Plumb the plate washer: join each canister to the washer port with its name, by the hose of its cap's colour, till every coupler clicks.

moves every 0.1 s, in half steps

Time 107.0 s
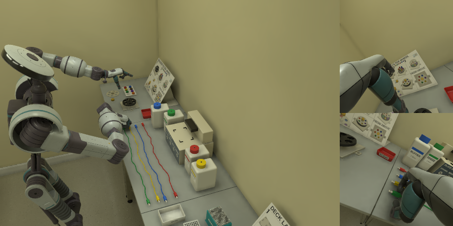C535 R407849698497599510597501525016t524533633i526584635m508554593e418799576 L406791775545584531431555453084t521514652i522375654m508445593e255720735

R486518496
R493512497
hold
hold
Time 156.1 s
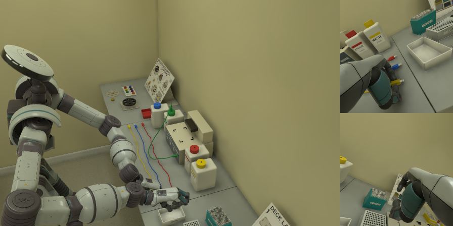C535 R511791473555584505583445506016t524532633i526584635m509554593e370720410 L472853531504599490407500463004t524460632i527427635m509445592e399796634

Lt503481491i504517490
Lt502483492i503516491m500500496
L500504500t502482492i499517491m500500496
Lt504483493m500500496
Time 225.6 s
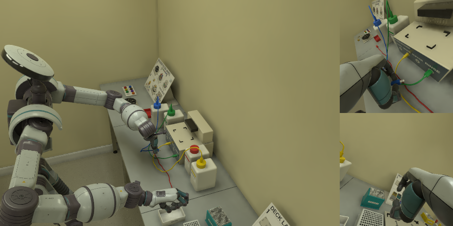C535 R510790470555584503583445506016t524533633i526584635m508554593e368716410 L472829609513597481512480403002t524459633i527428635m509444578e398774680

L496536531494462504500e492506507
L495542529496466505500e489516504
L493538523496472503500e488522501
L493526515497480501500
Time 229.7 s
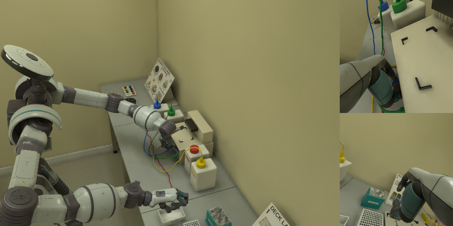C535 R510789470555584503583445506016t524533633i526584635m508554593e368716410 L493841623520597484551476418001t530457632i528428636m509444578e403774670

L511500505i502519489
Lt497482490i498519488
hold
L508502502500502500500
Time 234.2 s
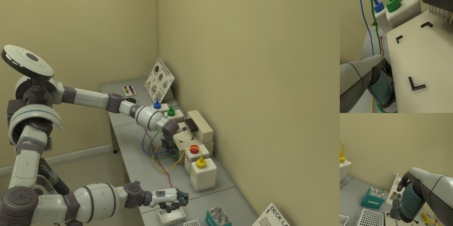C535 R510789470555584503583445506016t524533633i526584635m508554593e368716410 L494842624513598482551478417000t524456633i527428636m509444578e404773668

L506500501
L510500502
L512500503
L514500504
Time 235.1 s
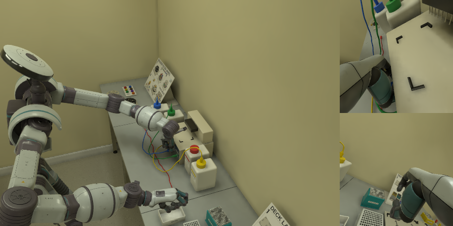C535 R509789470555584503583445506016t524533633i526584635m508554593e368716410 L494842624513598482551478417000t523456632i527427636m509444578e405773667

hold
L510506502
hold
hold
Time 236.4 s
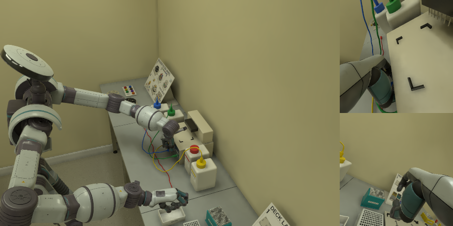C535 R510789470555584503583445506016t524533633i526584635m508554593e368716410 L494842624513598482551478417000t524456632i527427636m509444578e405773667

hold
hold
L500500500
L490498498e496498514
L485500495
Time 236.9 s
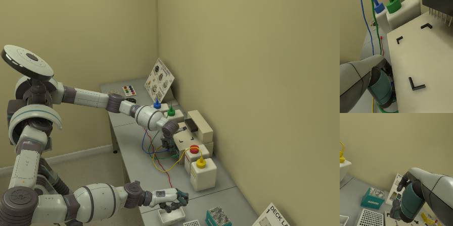C535 R510789470555584503583445506016t524533633i526584635m508554593e368716410 L493841624513598482550478417000t524456633i527428636m509444578e404773668

L483500494
L486500496
hold
hold
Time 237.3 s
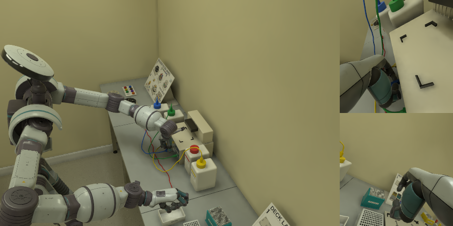C535 R510789470555584503583445506016t524533633i526584635m508554593e368716410 L491841623513598482550478416000t524456633i527428636m509444578e403773670

hold
L488498497
L473496492
L457494484498504499500
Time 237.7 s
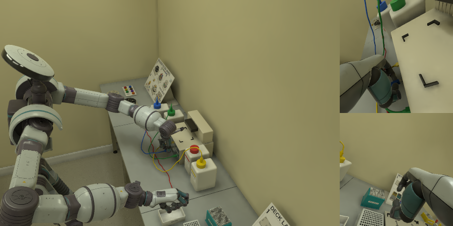C535 R510790470555584503584445506016t524533633i526584635m508554593e368716410 L488841623513598482550478416000t524456633i527428636m509444578e402774671

L446492479499508497500e478510534
L437488475502510496500e482490543
L435488474502512496500e485482542
L448490480502510496500e487490532
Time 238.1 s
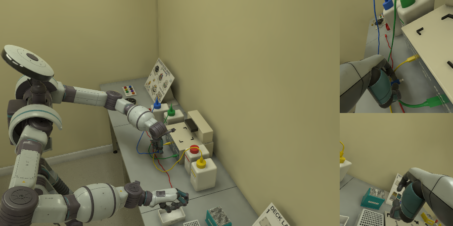C535 R510789470555584503583445506016t524533633i526584635m508554593e368716410 L476839618515597482543477413000t524456633i527428636m509444578e398774679

L463492485501506498500
L482496492
L495498497499502502500
L500500500
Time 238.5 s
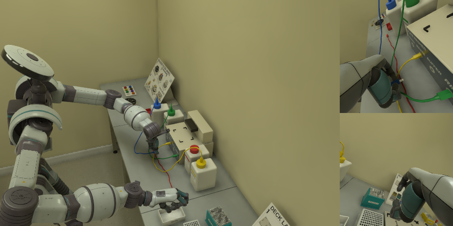C535 R510789470555584503583445506016t524533633i526584635m508554593e368716410 L471838616516597482540477412000t524456633i527428636m509444578e397774682

hold
hold
hold
hold
L517502506
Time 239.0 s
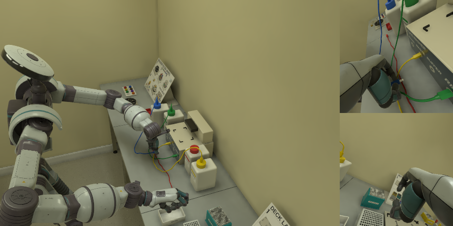C535 R510789470555584503583445506016t524533633i526584635m508554593e368716410 L471838616515597482540477411000t524456633i527428636m509444578e397774682

L538504513
L556506517
L563508521501500498500e521482479
L565506521e521480479
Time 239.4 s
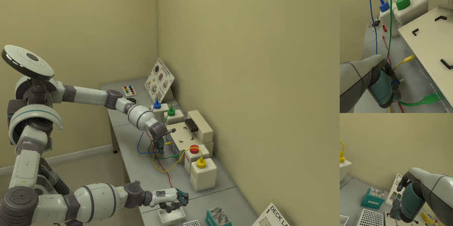C535 R510790470555584503583445506016t524533633i526584635m508554593e368716410 L481840619515597482540477411000t524456633i527428636m509444578e400772678

L561502522e518482480
L549502518e516486481
L540502514
L527500508
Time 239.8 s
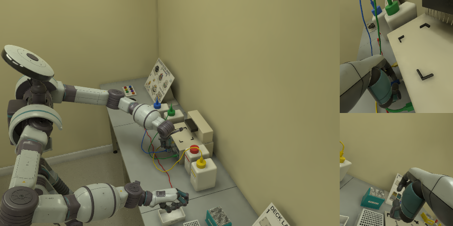C535 R510789470555584503583445506016t524533633i526584635m508554593e368716410 L492840623515597482540477411000t524456633i527428636m509444578e404769673

L516500508
L511500505
L509498504499500497500
hold
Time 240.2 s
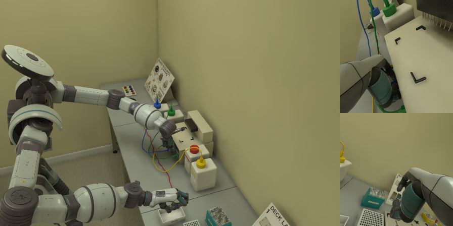C535 R510789470555584503583445506016t524533633i526584635m508554593e368716410 L494840624516597482540477411000t524456633i527428636m509444578e404769672

hold
hold
hold
L498500499501502498500
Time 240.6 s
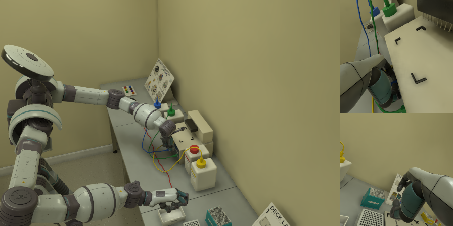C535 R510789470555584503583445506016t524533633i526584635m508554593e368716410 L494840624516597481540476412000t523456633i527428636m509444578e404769673

L492498498
L493498497503502495500
L496496498504500491500
L503496499503500493500
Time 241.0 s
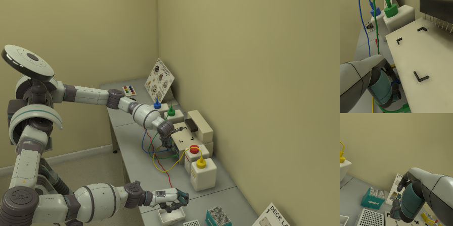C535 R510790470555584503584445506016t524533633i526584635m508554593e368716410 L493840623520596483538476411000t524456633i527428636m509444578e403769675

L507496503
L510500502
L510500502
L507500503
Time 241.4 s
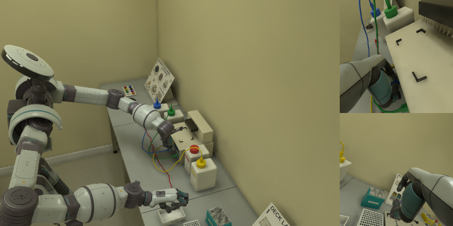C535 R510790470555584503583445506016t524533633i526584635m508554593e368716410 L495840623521596483538476411000t524456633i527428636m509444578e404769674

hold
hold
L506498505
L508498506
L510498507
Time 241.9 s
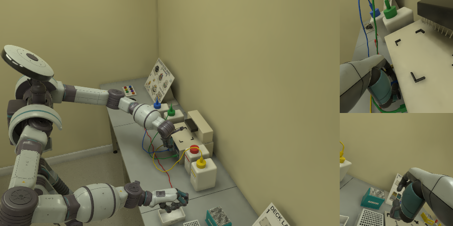C535 R510789470555584503583445506016t524533633i526584635m508554593e368716410 L495840624521596483538476410000t523456633i527428636m509444578e404769673

L511498505
L511498505
hold
L506498505501500498500
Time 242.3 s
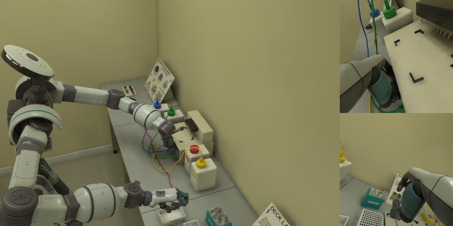C535 R510789470555584503583445506016t524533633i526584635m508554593e368716410 L496840624521596483538476411000t523456633i527428636m509444578e404769673

hold
Lt502487493i503515491
L505498504t501495498i501506498
Lt500501500i500499500
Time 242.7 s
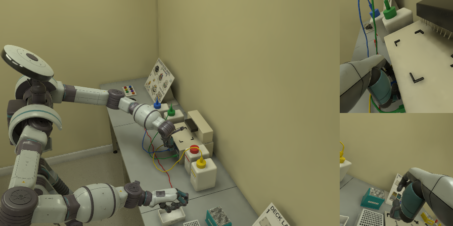C535 R510789470555584503583445506016t524533633i526584635m508554593e368716410 L496840624521596484538477410000t523456633i527427636m509444578e404769673

hold
L502500501t501501500
L487504494499500502500t501501500i500499500
L472506489t500503500i499497500e493504510
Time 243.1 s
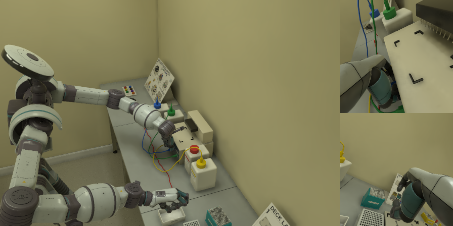C535 R510790470555584503584445506016t524533633i526584635m508554593e368716410 L496840624521596484538476411002t523458633i527426636m509444578e404769673

L463506485498498504500t500506500i499493499m500501504e491506514
L465504486t501504500i500495499m500500507e491508509
L476506489i500498499m500500507
Lm500500508
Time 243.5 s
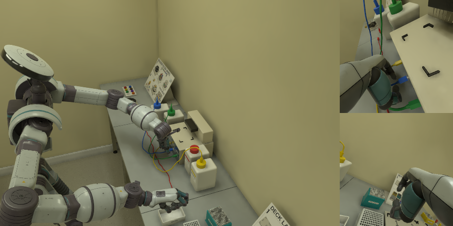C535 R510789470555584503583445506016t524533633i526584635m508554593e368716410 L489841621520596483539476411010t524462633i526420635m509445585e402770676

Lm500500507
Lm500501506
Lt500498500i500502500
L502498501499500502500t500495500i500505500
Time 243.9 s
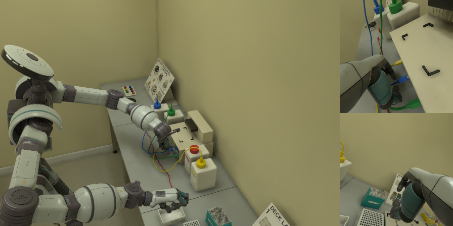C535 R510790470555584503583445506016t524533633i526584635m508554593e368716410 L489841621520597483539476411008t524462633i526421635m509446592e402770676

hold
L504500502i501505500
L504500502t500498500i501505500
L504500502t500498500i501505500
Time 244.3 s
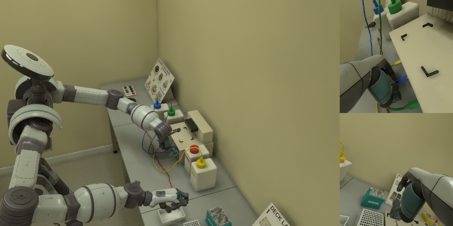C535 R510790470555584503583445506016t524533633i526584635m508554593e368716410 L489841621519597483539477411000t524458633i527428635m509446593e402770675

L504500502t500497500i500505500
L502500501t500497500i500505500
Lt500496500i500504500
Lt500496500i500499500
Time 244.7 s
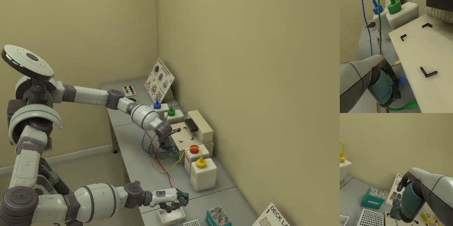C535 R510789470555584503583445506016t524533633i526584635m508554593e368716410 L490841622519597483539476411000t524455633i527433636m509446593e402770675

Lt501497499i501504498
Li501505497m500500498
L504498502m500500497
L505494503
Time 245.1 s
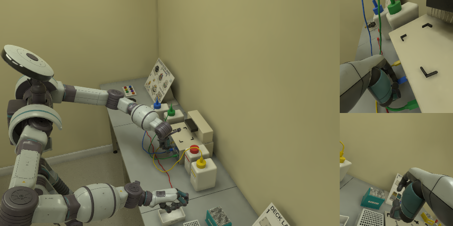C535 R510790470555584503583445506016t524533633i526584635m508554593e368716410 L490841622519597483539476411000t524454633i528433635m509446591e402770675

L509494504m500500498
L513496506t501496498i501505498
L515500507m500500498
L518498508500500500500t501494497i501506497
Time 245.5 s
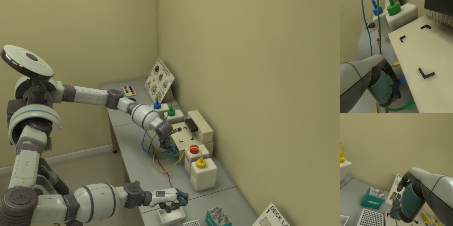C535 R509789470555584503583445506016t524533633i526584635m508554593e368716410 L491840622519597483539477411000t524454633i527433636m509446589e403770674

L520498509
L522498510t501494497i501507496m500500498
hold
L519500511t502493496i502509495
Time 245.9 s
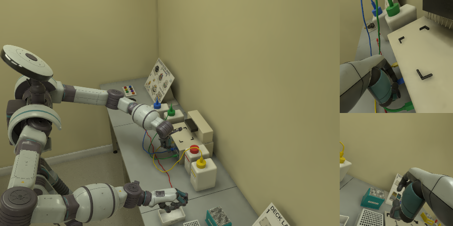C535 R509789470555584503583445506016t524533633i526584635m508554593e368716410 L492840623519597483539477411000t524454633i527432636m509446587e403769674

L513502506
hold
Lt502491495i502511494m500500499
L507500503
L501500503
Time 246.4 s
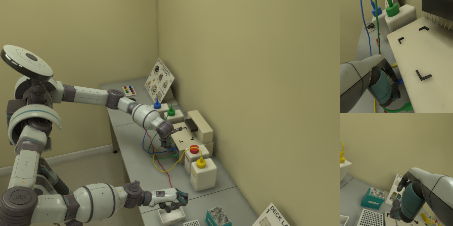C535 R509789470555584503583445506016t524533633i526584635m508554593e368716410 L492840623519597483539476411000t524454633i527432636m509446586e403769674

L497502501t502490494i502512493m500500498
L496500500
L494500499t502488494i502512493
L496500498
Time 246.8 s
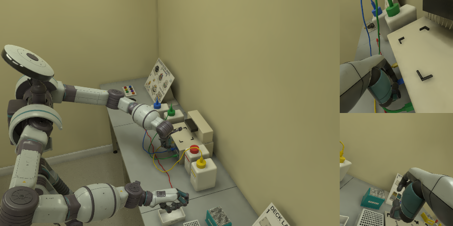C535 R510790470555584503584445506016t524533633i526584635m508554593e368716410 L492840623519597483539477411000t524455634i527434636m509446584e403770675

Lt502486493i503513492m500499499
hold
Li503513492
L500498500t501491495i501507495m500500502
L502500501t501501499i500495498m499501506
